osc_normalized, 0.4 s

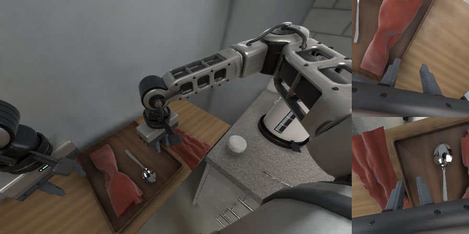R 356 -76 69, 0 0 -100, -40 92 0, 25. L 320 168 104, 0 0 -100, -62 78 0, 41. Base. Head -22 45. Camera 115 -31 443, 66 -27 -71, -38 -93 0

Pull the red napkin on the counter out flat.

[0.051, -0.218, -0.090, 0.004, -0.004, -0.001, 0.41, 0.000, 0.000, 0.000, 0.000, 0.000, 0.000, 0.07, 0.000, 0.000, 0.000, 0.000, 0.000]
